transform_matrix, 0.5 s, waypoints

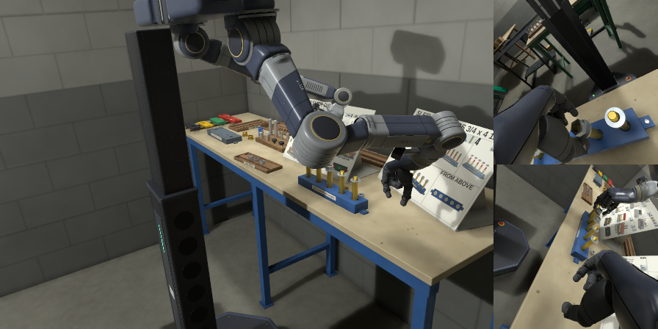R 376 -406 143, 0 0 -100, 14 99 0, 23, tips 16 20 124, 15 73 125, 7 43 74, -10 41 66, -22 39 60. L 439 -9 125, 0 0 -100, 99 17 0, 26, tips 15 -19 124, 15 -75 125, 7 -44 73, -10 -40 63, -21 -39 58. Base. Camera -357 -979 595, 43 83 -35, 87 -48 -8
right matrix: -0.990 0.138 0.001 0.376 0.138 0.990 -0.005 -0.406 -0.001 -0.004 -1.000 0.143; gripper: 0.023; thumb: 0.016 0.020 0.124; index: 0.015 0.073 0.125; middle: 0.007 0.043 0.074; ring: -0.010 0.041 0.066; little: -0.022 0.039 0.060
left matrix: -0.170 0.985 0.002 0.439 0.985 0.170 0.003 -0.009 0.003 0.002 -1.000 0.125; gripper: 0.026; thumb: 0.015 -0.019 0.124; index: 0.015 -0.075 0.125; middle: 0.007 -0.044 0.073; ring: -0.010 -0.040 0.063; little: -0.021 -0.039 0.058
base: 0.000 0.000 0.000

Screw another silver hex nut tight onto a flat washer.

right matrix: -0.990 0.138 0.001 0.376 0.138 0.990 -0.006 -0.406 -0.002 -0.006 -1.000 0.143; little: -0.021 0.039 0.060
left matrix: -0.711 0.704 0.004 0.438 0.704 0.710 0.005 -0.009 0.001 0.006 -1.000 0.126; thumb: 0.014 -0.019 0.124; index: 0.015 -0.074 0.125; middle: 0.007 -0.044 0.074; ring: -0.010 -0.040 0.065; little: -0.021 -0.039 0.060
